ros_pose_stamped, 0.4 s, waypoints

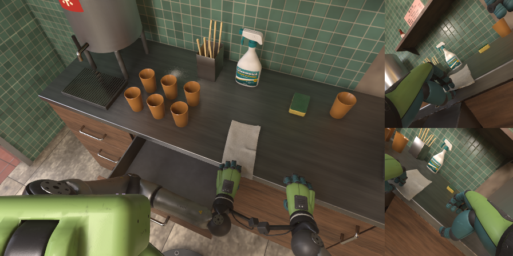R 486 -210 969, 42 17 -89, 82 35 45, 49, tips 15 15 125, 22 79 125, 4 79 126, -13 79 122, -28 82 109. L 494 -27 911, 70 22 -68, -65 -20 -74, 4, tips 15 -36 124, 21 -55 126, 4 -55 125, -12 -54 122, -28 -55 110. Camera 109 -160 1771, 44 36 -82, 55 -83 -7
right_pose: {position: {x: 0.4864, y: -0.2099, z: 0.9692}, orientation: {x: 0.538, y: 0.810, z: 0.190, w: 0.132}}
right_gripper: {position: 0.0487}
right_thumb: {thumb_x: 0.0145, thumb_y: 0.0150, thumb_z: 0.1245}
right_index: {index_x: 0.0215, index_y: 0.0786, index_z: 0.1253}
right_middle: {middle_x: 0.0037, middle_y: 0.0789, middle_z: 0.1256}
right_ring: {ring_x: -0.0128, ring_y: 0.0793, ring_z: 0.1219}
right_little: {little_x: -0.0279, little_y: 0.0817, little_z: 0.1090}
left_pose: {position: {x: 0.4937, y: -0.0270, z: 0.9114}, orientation: {x: -0.738, y: 0.542, z: -0.236, w: 0.325}}
left_gripper: {position: 0.0041}
left_thumb: {thumb_x: 0.0154, thumb_y: -0.0356, thumb_z: 0.1244}
left_index: {index_x: 0.0211, index_y: -0.0549, index_z: 0.1256}
left_middle: {middle_x: 0.0043, middle_y: -0.0545, middle_z: 0.1254}
left_ring: {ring_x: -0.0125, ring_y: -0.0535, ring_z: 0.1219}
left_little: {little_x: -0.0281, little_y: -0.0548, little_z: 0.1098}

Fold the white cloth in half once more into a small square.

right_pose: {position: {x: 0.4864, y: -0.2103, z: 0.9701}, orientation: {x: 0.539, y: 0.811, z: 0.189, w: 0.131}}
right_gripper: {position: 0.0486}
right_thumb: {thumb_x: 0.0147, thumb_y: 0.0153, thumb_z: 0.1245}
right_index: {index_x: 0.0214, index_y: 0.0784, index_z: 0.1254}
right_ring: {ring_x: -0.0128, ring_y: 0.0789, ring_z: 0.1219}
right_little: {little_x: -0.0278, little_y: 0.0809, little_z: 0.1087}
left_pose: {position: {x: 0.4964, y: -0.0275, z: 0.9214}, orientation: {x: -0.744, y: 0.548, z: -0.223, w: 0.310}}
left_gripper: {position: 0.0000}
left_thumb: {thumb_x: 0.0155, thumb_y: -0.0418, thumb_z: 0.1244}
left_index: {index_x: 0.0213, index_y: -0.0462, index_z: 0.1251}
left_middle: {middle_x: 0.0043, middle_y: -0.0467, middle_z: 0.1257}
left_ring: {ring_x: -0.0125, ring_y: -0.0475, ring_z: 0.1219}
left_little: {little_x: -0.0271, little_y: -0.0488, little_z: 0.1088}
